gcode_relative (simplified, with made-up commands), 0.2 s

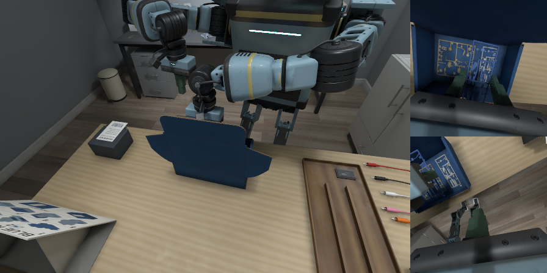R 378 -239 231, 0 0 -100, 0 -100 0, 0. L 473 -100 125, 15 3 -99, 14 -99 -1, 48. Base. Camera 877 153 602, -61 -38 -70, -48 88 -7

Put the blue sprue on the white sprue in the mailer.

T1 G91 G1 X0.0 Y0.0 Z0.0 A0.0 B0.0 C0.0 S0.4
T2 G91 G1 X2.7 Y-21.4 Z-1.0 A0.0 B0.0 C2.8 S45.5
